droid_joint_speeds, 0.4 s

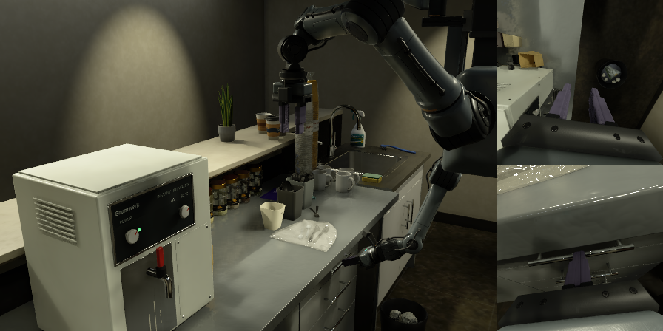R joints 22 24 -98 47 45 -21 -101, 478 -251 776, 87 0 -50, 0 -100 0, 0. L joints 153 39 -135 107 -80 43 -131, 443 289 1432, 0 0 -100, -100 6 0, 36. Torso joints 632. Base. Camera -126 1341 1667, 54 -80 -27, -83 -56 -2

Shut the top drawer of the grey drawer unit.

[-0.13, 0.34, -0.11, 0.71, 0.38, -0.22, -0.35, 0.57, 0.00, 0.00, 0.00, 0.00, 0.00, 0.00, 0.00, 0.62, 0.000, 0.000, 0.000, 0.000]
